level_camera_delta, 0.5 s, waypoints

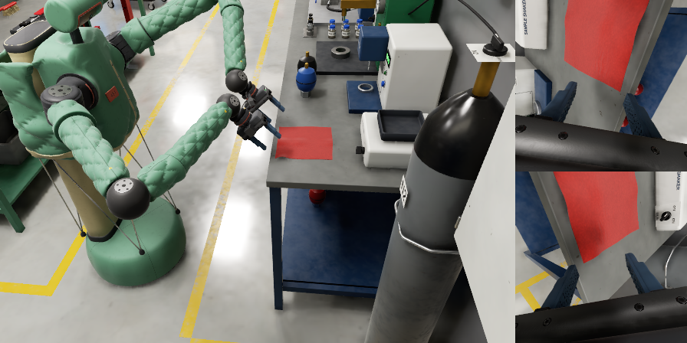R 3 882 1212, 70 71 -9, 70 -70 -9, 69. L 26 881 1396, 70 71 -9, -70 71 9, 69. Camera 1813, -3 65 76, 100 5 0

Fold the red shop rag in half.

R504585501500500499503 L503585499499500500500
